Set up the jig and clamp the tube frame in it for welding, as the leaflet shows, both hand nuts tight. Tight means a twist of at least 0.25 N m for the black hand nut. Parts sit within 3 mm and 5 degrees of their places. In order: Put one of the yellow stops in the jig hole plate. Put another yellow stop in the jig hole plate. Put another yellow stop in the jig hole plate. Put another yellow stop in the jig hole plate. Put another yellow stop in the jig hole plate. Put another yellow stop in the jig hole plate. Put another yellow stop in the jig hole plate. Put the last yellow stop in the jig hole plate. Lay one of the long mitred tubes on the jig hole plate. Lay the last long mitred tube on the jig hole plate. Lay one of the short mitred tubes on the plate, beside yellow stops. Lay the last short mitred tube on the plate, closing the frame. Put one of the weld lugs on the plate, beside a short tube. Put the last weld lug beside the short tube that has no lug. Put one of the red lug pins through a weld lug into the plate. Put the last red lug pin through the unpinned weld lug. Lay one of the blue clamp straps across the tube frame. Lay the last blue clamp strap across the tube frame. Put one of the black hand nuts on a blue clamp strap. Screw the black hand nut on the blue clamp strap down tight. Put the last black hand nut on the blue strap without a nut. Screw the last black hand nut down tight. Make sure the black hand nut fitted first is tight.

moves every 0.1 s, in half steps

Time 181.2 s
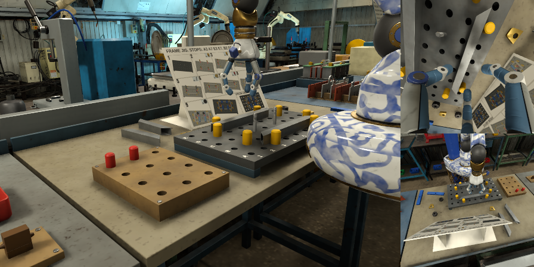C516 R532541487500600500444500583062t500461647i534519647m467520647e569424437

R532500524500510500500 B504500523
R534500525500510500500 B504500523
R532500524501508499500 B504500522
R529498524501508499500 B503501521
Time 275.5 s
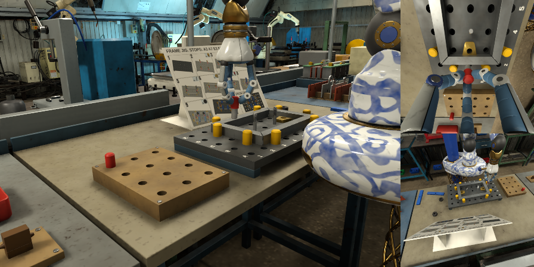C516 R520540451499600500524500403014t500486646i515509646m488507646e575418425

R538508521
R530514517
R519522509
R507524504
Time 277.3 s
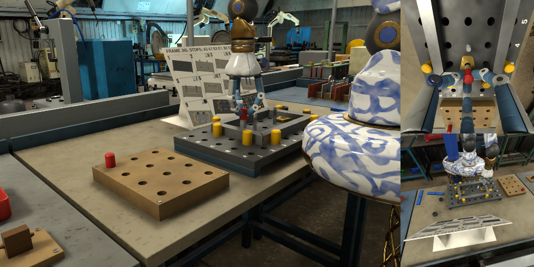C516 R525549455502600501524500403014t500486646i515509646m488507646e572420430

R500504503
hold
hold
hold
Rt501519489m524490484
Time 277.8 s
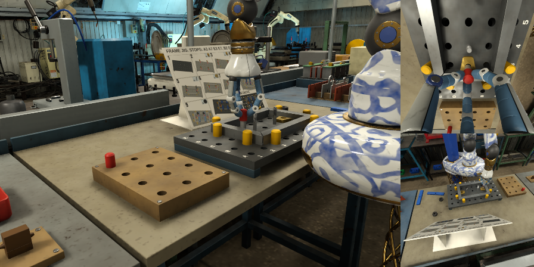C516 R525549455502600501524500403014t500486646i515509646m488507646e571421430

hold
hold
R500500500
R501504499
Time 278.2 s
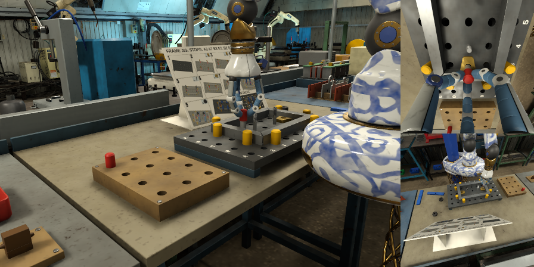C516 R525549455502600501524500403014t500486646i515509646m489507646e571421430

R501506499
R500508500
R500508500
R500508500
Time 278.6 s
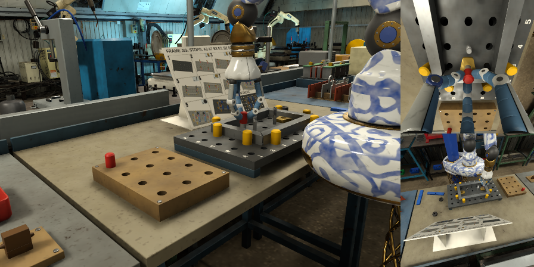C516 R525551455502600500524500403014t500486646i515509646m489507646e570421431

R501508499
R501508499
R501508499
R501508501
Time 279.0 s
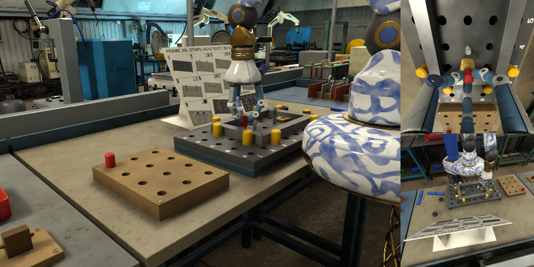C516 R525553455502600500524500403014t500486646i516509646m489507646e569422432

R501508501
R500508500t501519490i473483480m523490486
R500508500t501519490
R500510500t501519490
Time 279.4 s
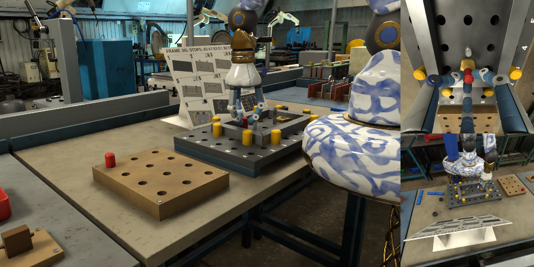C516 R525555455502600501524500403014t500486646i515509646m489507646e568422433

R500510500t501519489m523490485
R500508500t501519489
R500504500t501519489
Rt501519490
Rt501519490
Rt501519490m522490486
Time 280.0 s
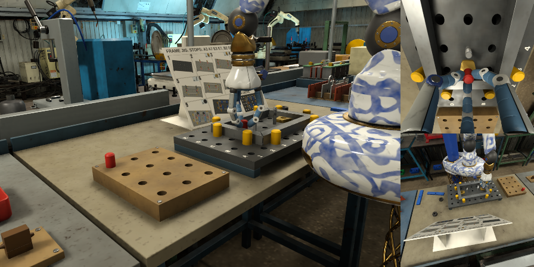C516 R525557455502600501524500403014t500486646i516509646m489507646e567423434

Rt501519489
Rt501519489
R500502500t501519489
R500504500t502519489
Rt502519489
R500506500t502519489i472484479
R500500500t502519489m521490487
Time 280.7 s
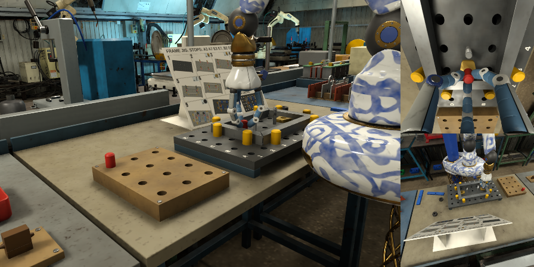C516 R525557455502600501524500403014t500486646i516509646m489507645e566423434

R500498500t502519489
Rt502519489
Rt502519489
Rt502519489
Rt502519489
Rt501512494i482489489m513494493
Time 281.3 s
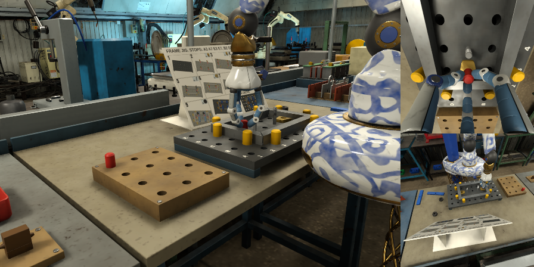C516 R525557455502600501524500403014t500486646i515509646m489507645e567423434

Rt500502499i497498499m502499499
Rt500499500i501500500m499500500
R499500499t500499500i501501500m499501500
Rt500499499m498501500
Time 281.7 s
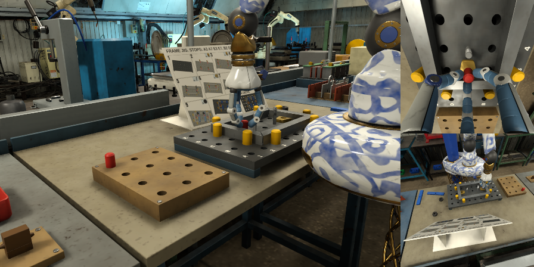C516 R525557455502600501524500403018t500484647i519510647m488507645e567423434

Rt500498499i500501499m497502500
Rt500492500i505503499m491505501
Rt500490500i508505499m487507501
Ri506503500m486507502
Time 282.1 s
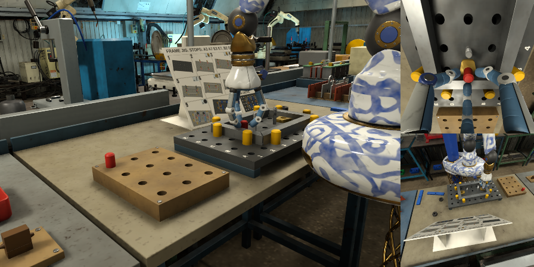C516 R525557455502600501524500403034t500475646i524514646m481511645e567423434

Rt500497500i501501500m488506502
Rm491505502
R500500500m493504502
hold
R500500500m496503502
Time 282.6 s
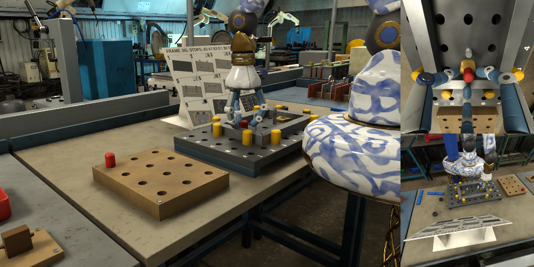C516 R525556455502600500524500403040t500474646i523514646m473515646e567423434

Rm497502502
R500500500m498502502
R500500500m499501502
hold
Rm500501501
Rm500500501
Rm501500501
hold
Rm502500500
R501498501t500498500i502501500m500501500
R500490500i502501501
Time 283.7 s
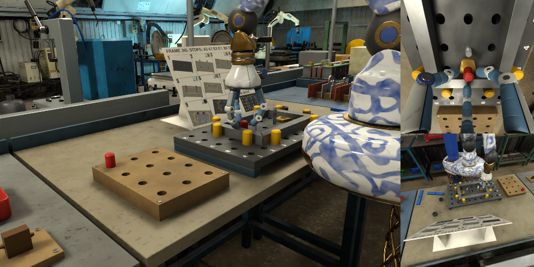C516 R525556455502600500524500403039t500473646i524514646m475515648e567423434

R499476499m500500499
R494462497
R483460492500504500500
R461470478500508500500
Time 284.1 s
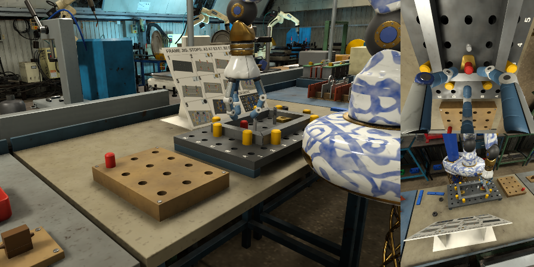C516 R524549454501600501523500403042t500472646i525515647m475515647e571421430

R442484463499512499500
R426492454500514500500
R417496451500516500500
R414498448500516500500
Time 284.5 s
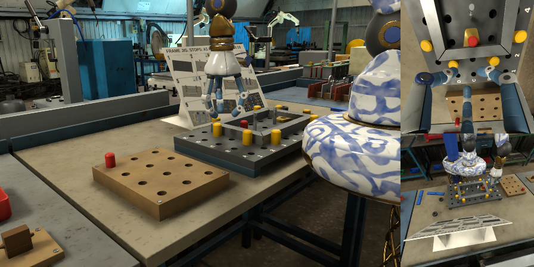C516 R509547446502600501514500401042t500472646i525515647m475515647e564423429

R414500448499516501500
R414500448500516503500
R417502448500516503500
R419502450500516503500
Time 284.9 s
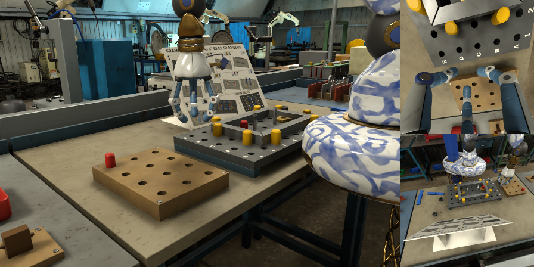C516 R492547436502600501502501400042t500472646i525515647m475515647e553428427

R419502450500516503500
R417504448500516503500
R417504448499516501500
R420502451499516501500
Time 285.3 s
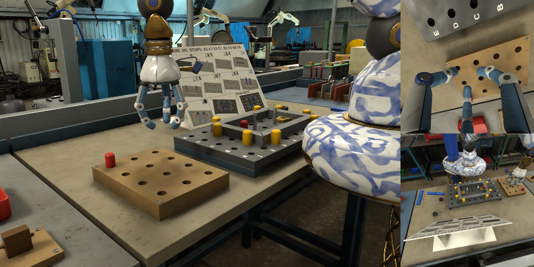C516 R474548425502600500490501400042t500472646i525515647m475515647e541435423

R426498456500514503500
R430498458500514503500
R435500462500512503500
R439500466500512503500
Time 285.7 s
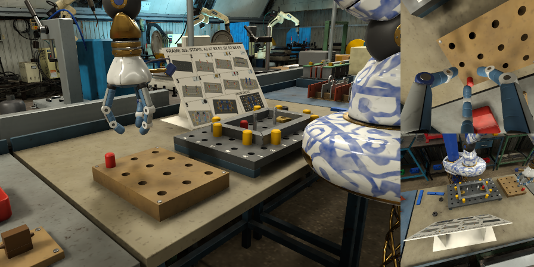C516 R460547416501600500480501402042t500472646i525515647m475515647e532443419

R445504468500510503500
R453512471499510501500
R464524477499508501500
R474532487
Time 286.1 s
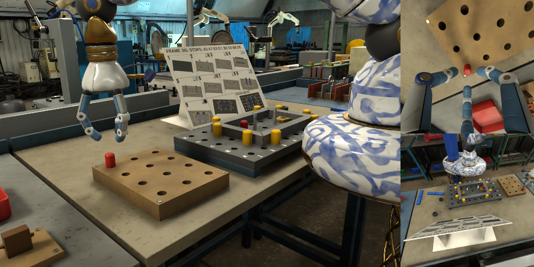C516 R450550411501600500473500404042t500472646i525515647m475515647e525451415

R486536495500502503500
R496534499
R500530500
R500526500
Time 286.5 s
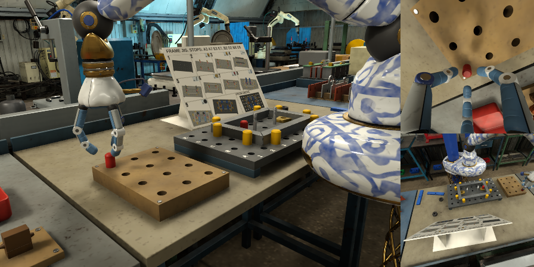C516 R448557410500600500472500404042t500472646i525515647m475515647e522456415

R500522500
R500516500
R500508500
hold
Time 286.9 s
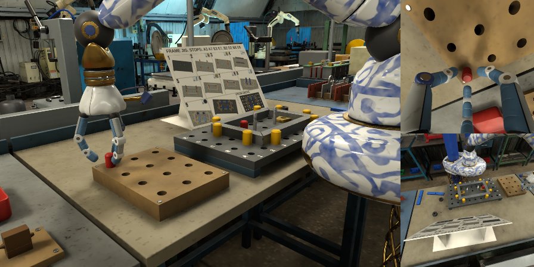C516 R448561410500600500472500404042t500472646i525515647m475515647e521457415

hold
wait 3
R501504501t500504500i495497500m504497500
R503506500
Rt500504501i495497500m504497500
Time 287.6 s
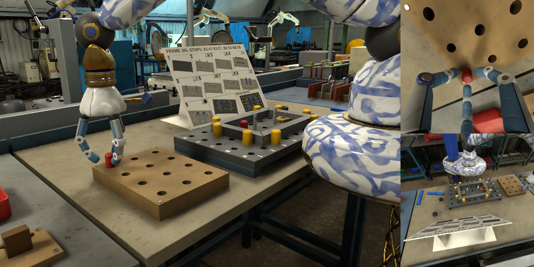C516 R448561410500600500472500404035t500475646i522513647m478513647e521457415

Rt500504501i495497500m505497500
Rt500505500i495497500m505498500
Rt500506500i495497500m505498500
Rt500506500i495497500m505497500
